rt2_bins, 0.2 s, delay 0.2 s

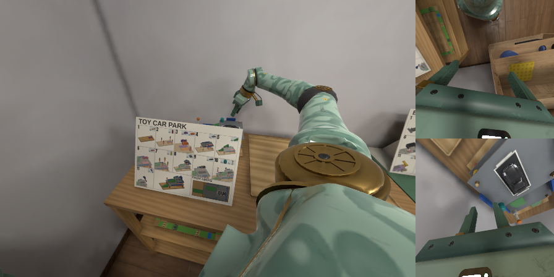R 428 -714 179, 34 -2 -94, 3 100 -1, 36. L 389 140 262, -1 -1 -100, -1 100 -1, 110. Base. Head -54 39. Camera 145 -67 544, 46 -63 -62, -81 -59 0

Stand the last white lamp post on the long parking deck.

0 128 128 128 128 128 128 172 128 128 128 128 128 128 0 104 115 122 128 128
